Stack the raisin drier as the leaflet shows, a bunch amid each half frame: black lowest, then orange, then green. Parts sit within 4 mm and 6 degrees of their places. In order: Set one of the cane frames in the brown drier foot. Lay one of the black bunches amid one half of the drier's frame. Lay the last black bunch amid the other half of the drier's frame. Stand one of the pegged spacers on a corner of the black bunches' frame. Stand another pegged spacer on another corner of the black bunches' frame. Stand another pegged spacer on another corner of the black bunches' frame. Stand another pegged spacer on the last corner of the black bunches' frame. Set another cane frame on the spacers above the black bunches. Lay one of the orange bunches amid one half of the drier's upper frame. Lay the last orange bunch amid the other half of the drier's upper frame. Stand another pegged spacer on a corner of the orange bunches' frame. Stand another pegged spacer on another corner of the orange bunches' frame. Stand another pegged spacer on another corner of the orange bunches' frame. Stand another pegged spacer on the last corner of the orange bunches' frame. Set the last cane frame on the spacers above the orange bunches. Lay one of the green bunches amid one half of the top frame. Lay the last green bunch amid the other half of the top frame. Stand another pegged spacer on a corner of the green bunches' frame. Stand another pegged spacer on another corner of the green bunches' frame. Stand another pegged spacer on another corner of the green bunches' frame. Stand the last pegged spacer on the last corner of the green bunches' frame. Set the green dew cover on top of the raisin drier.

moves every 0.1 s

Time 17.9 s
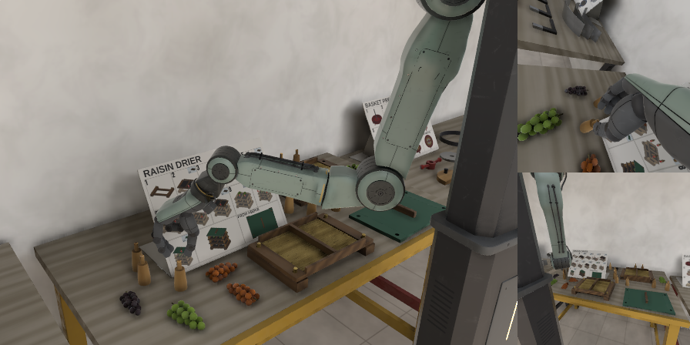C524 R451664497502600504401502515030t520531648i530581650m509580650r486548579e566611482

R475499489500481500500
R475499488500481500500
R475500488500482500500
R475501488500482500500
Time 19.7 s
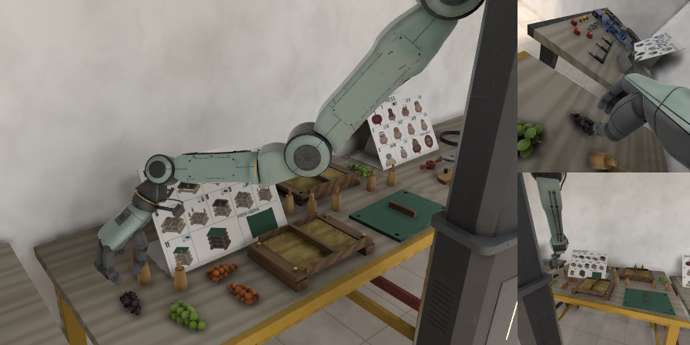C524 R424672484500600506416503446030t520531648i530581650m509580650r486548579e528594489

Rt499482503i497521503m498482484
Rt500472502i494530502m498475464
Rt500464498i492533497m500478454
Rt500473496i493523495m501490464
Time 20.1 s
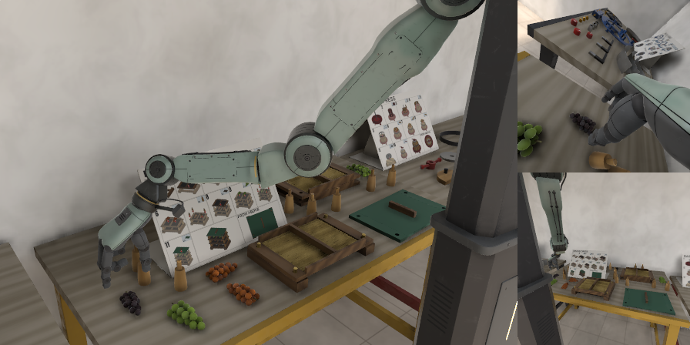C524 R424672484499600506416503446061t519503651i525613652m506554612r486548579e528594489

Ri495512496m501500479
Rm501501490
Ri499501500
hold
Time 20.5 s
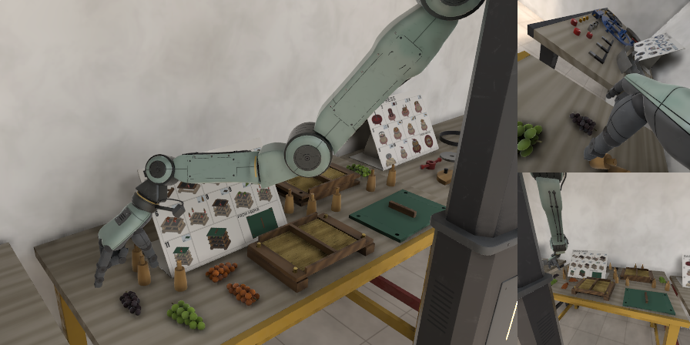C524 R424672484499600506416503446082t519488647i520625648m508553590r486548579e528594489

Rt501499500
hold
R501504500e501504500
R501512500e501512500
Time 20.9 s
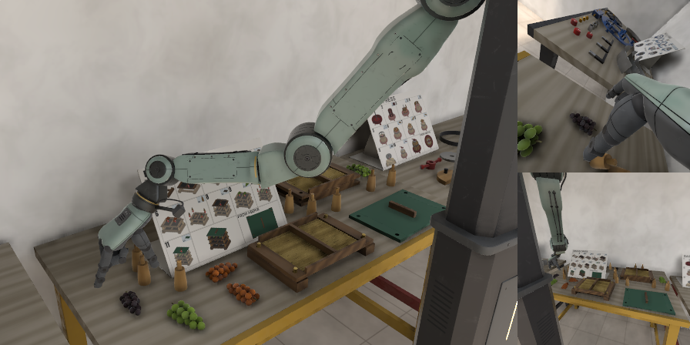C524 R424672484499600506416503446083t520487647i520625648m508552590r486548579e528595489

R500520500e500518500
R499524500e499520500
R500524500e499520500
R500519500e501521500
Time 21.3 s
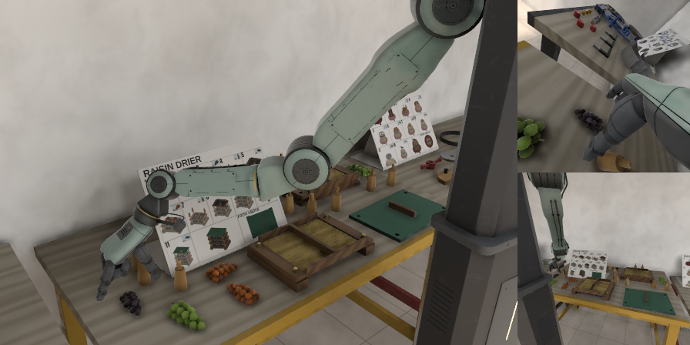C524 R424682484500600506416503446083t520487647i520625648m508552590r486548579e528603489

R500511500e502519500
hold
hold
hold
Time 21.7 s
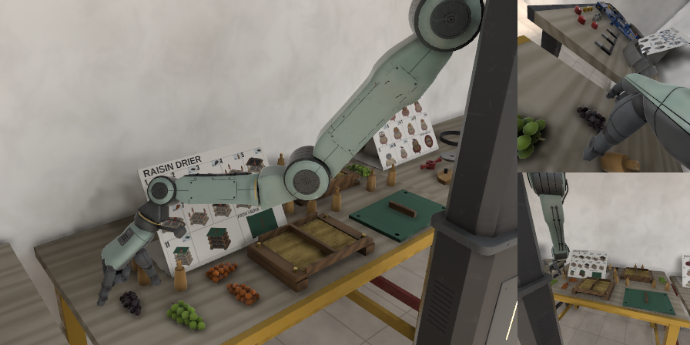C524 R424685484499600506416503446083t520487647i520625648m508552590r486548579e528608489

hold
hold
R500499501t500508501i500497501
Rt500511501i500494501
R499499500t500512501i500491501
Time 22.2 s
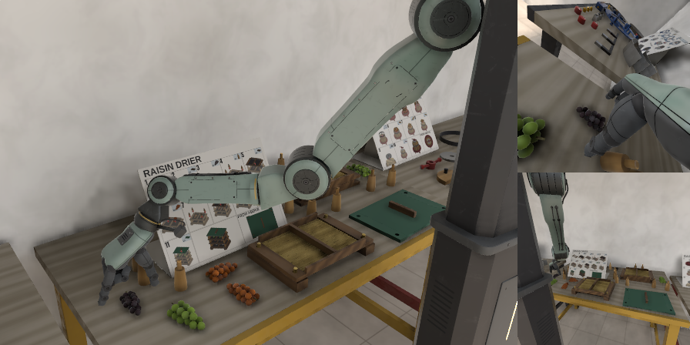C524 R424685485499600506416503446074t520494649i520621650m508552590r486548579e528608489

Rt500511500i500490500
R499499500t500511500i500491500
R500499500t500510499i500490500
Rt500509495i500490500
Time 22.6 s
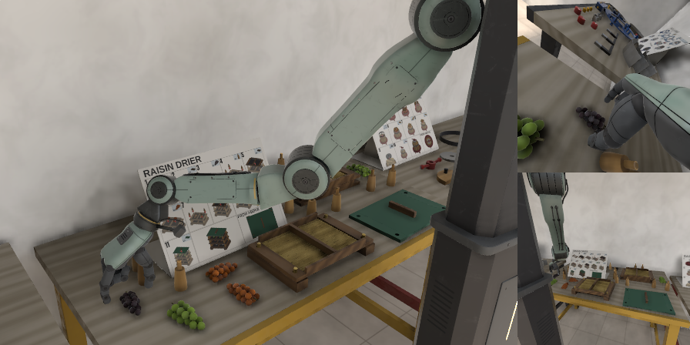C524 R424685485500600506416503446053t520508648i520608650m508552590r486548579e528608489

Rt500510488i499490494
R500499500t501511483i500490488
Rt501505490i502491484
Rt501503493i501497492
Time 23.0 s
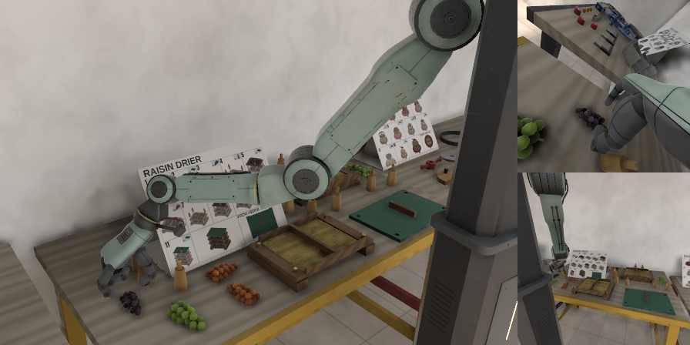C524 R424684484499600506416503446032t521521633i521593638m508552590r486548579e528608489

Ri500499497
Ri500498496
Ri501498496
Rt501500499
Rt500500499
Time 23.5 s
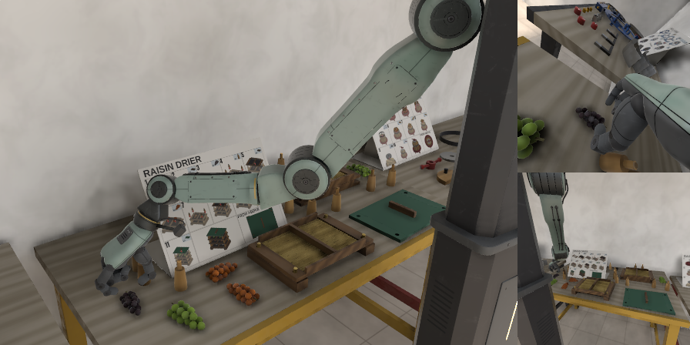C524 R424684484500600506416503446030t522522629i522590631m508552590r486548579e528608489

hold
hold
R501507500
R502515500
R502519500
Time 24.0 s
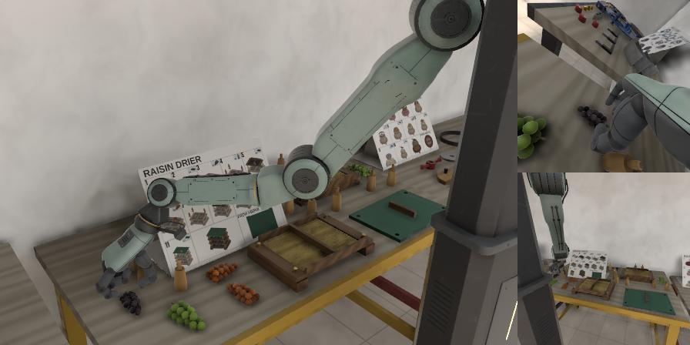C524 R424688484500600506416503446030t521522629i522591631m508552590r486548579e527607489

R501518501
R500514501
R500510500
R500506500
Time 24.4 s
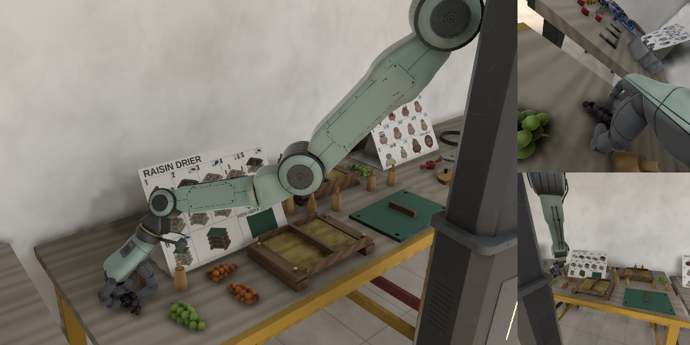C524 R424694485500600506416503446030t521522629i522591631m508552590r486548579e525605489

R500503500
R500501500
hold
hold
R501501500t501503500i501496500
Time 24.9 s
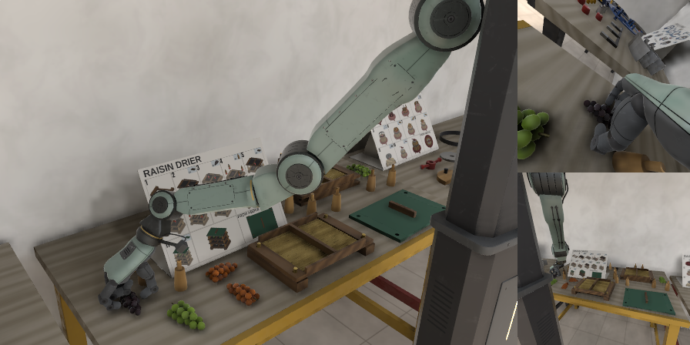C524 R424695485499600506416503446030t521522629i522591631m508552590r486548579e524605489

R501502500t501505500i501495500
R500503500
R499503500i500496500
Rt500503500i500494500
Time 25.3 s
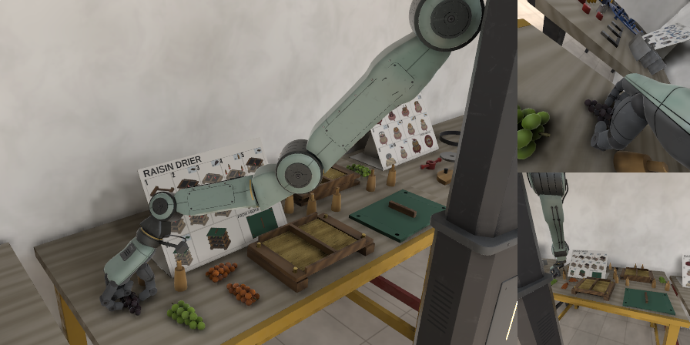C524 R424696485499600506416503446022t522527629i523585631m508552589r486548579e524605490

R501502500t500503500
Rt500503500i500499500
R501503500t500500499i500498499
Rt500502499i501496498m500500497r500500497
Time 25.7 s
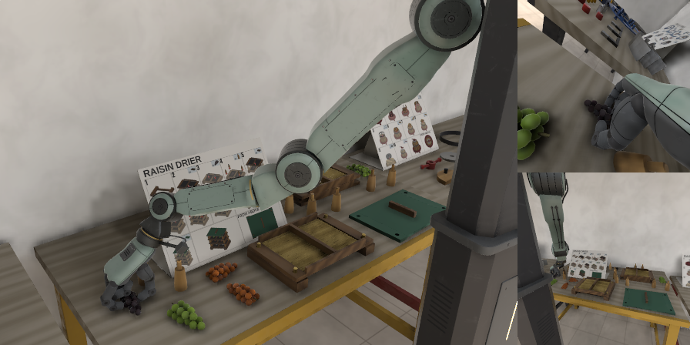C524 R424696485499600506416502446020t522528629i523583631m508552589r486548579e523605490

Rt500502499m500500496r500500496
Rt501503499i501495499m500500496
Rt500503499m500500496r500500497
R501500500m500500496r500500497
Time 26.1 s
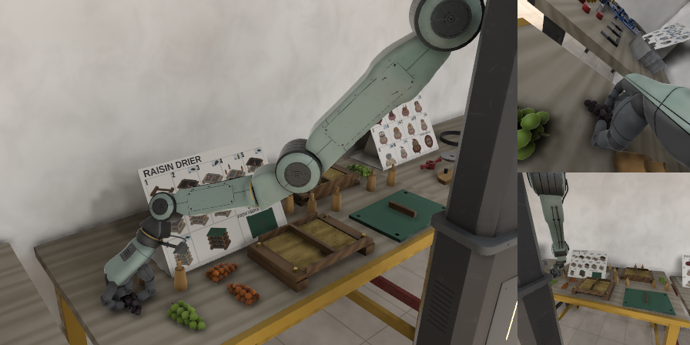C524 R424696485499600506416503446019t523529629i523582631m508552583r487549575e523605490

R501490500m500500496r500500497
R502479500m500500497r500501497
R506470502t500503499m500501497r500501497
R511467505501500499500
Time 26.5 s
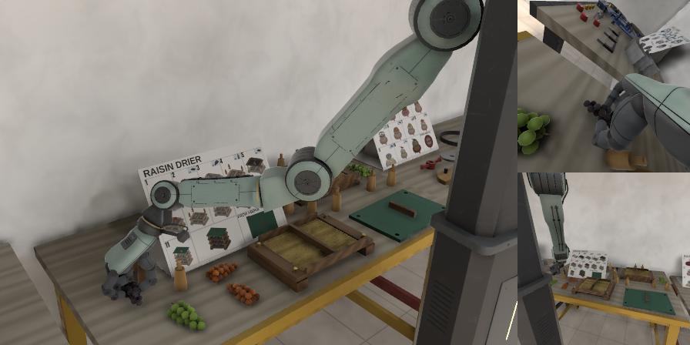C524 R426686485499600506416503446019t522529629i523582631m508553579r486549571e529609489

R516466509m500501497r500501497
R523468513500499498500
R532472516
R540478519500499498500m500500499r500501499
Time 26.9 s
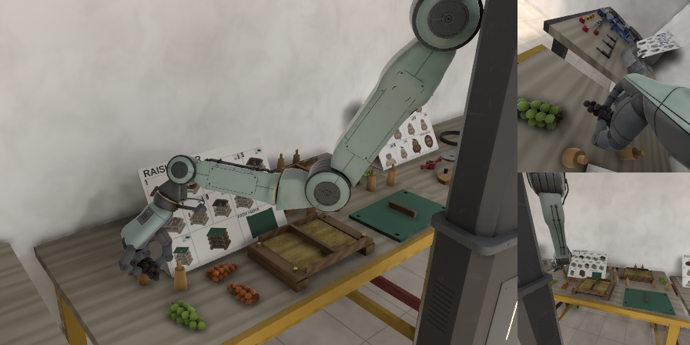C524 R438673491500600507416504445019t522529629i523582631m508554577r486550568e540615489

R545484521500498497500
R547490523500498496500
R548494525
R548496525500499497500
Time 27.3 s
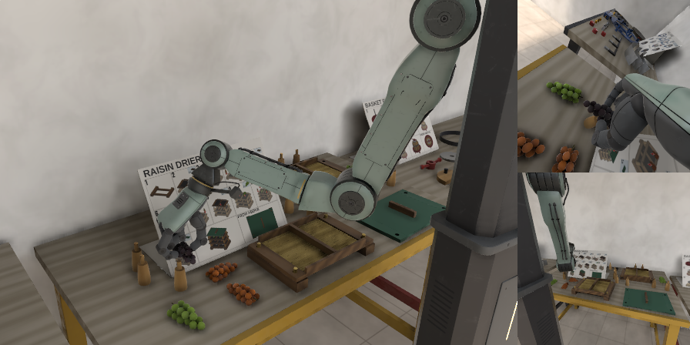C524 R459669501503600507418506444019t522529629i523582631m508554576r486551568e555621489

R549497523501498496500
R549497523501498496500
R549496524
R549496524500499497500
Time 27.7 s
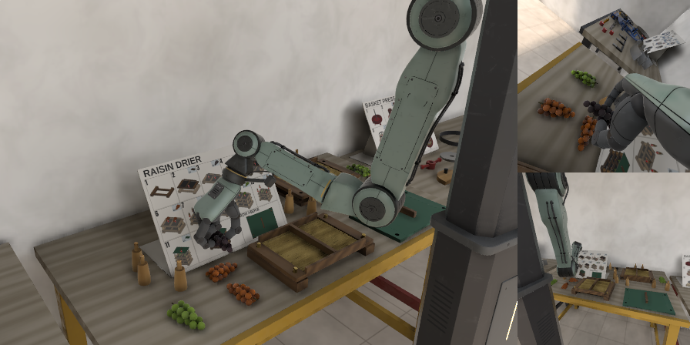C524 R481667511505600508419509442019t522529629i523582631m508554576r486551568e568624488

R550496523501498496500
R549497522501498496500
R548499522501499496500
R547500522501499496500
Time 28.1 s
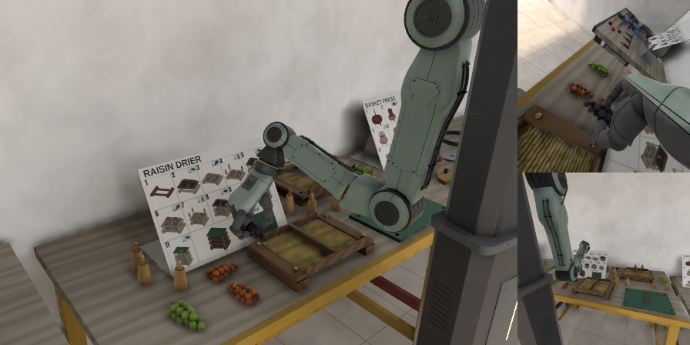C524 R502666521509599509420513441019t522529629i523582631m508554576r486551568e578626484

R547502522
R548508522500498497500
R547513521501498496500
R538518518
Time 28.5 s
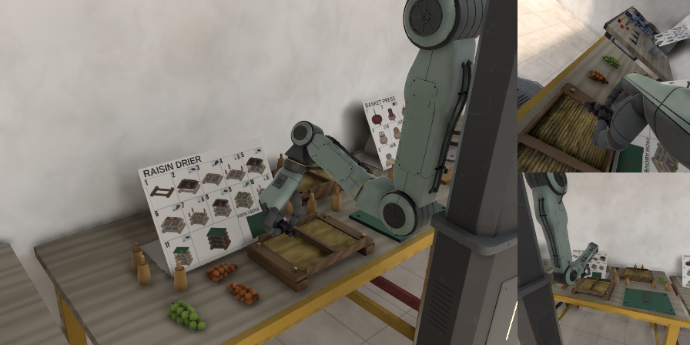C524 R522669530511599510422515439019t522529629i523582631m508554576r486551568e583626481

R527522513501499497500
R514521507
R505517503
R501512501
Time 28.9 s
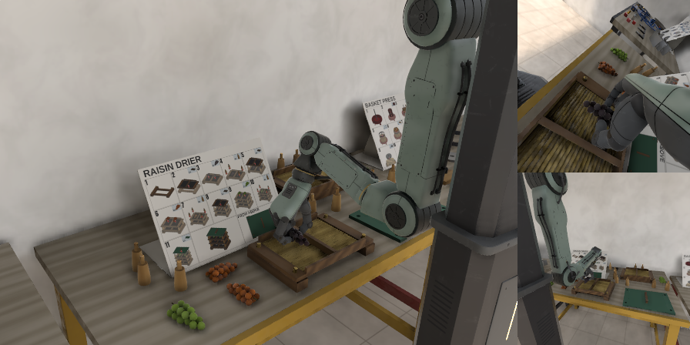C524 R528678533513599510423517439019t522529629i523582631m508554576r486551568e585626479

R500507501
hold
hold
R499501500
